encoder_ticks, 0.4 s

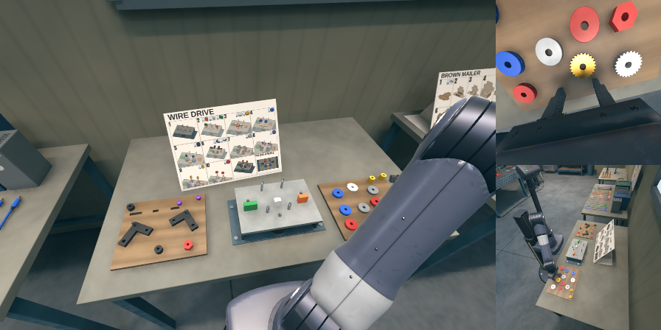R joints 58 40 94 0 47 -57, 291 -366 27, 0 0 -100, -2 -100 0, 54. Torso joints 500. Base. Head -10 46. Camera 20 138 677, 69 -12 -72, -17 -99 0
2706,2500,3115,2049,2577,1401,54,500,0,0,2048,1937,2571

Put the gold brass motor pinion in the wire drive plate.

2705,2464,3109,2049,2621,1401,54,500,0,0,2048,1937,2571
